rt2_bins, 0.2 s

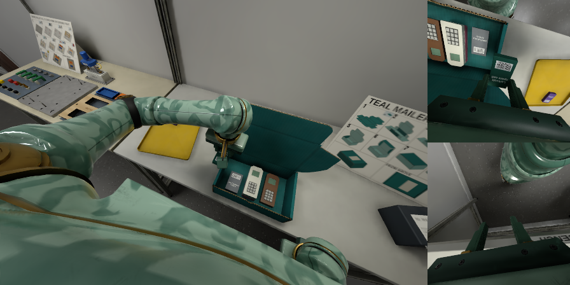R 184 -213 852, 9 -14 -99, 2 99 -14, 50. L 364 103 1015, 17 7 -98, -1 100 7, 41. Base. Head 24 55. Camera 107 29 1444, 52 23 -82, 40 -91 0

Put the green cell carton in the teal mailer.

0 128 128 128 128 128 128 140 120 97 117 120 118 129 183 128 128 128 128 128
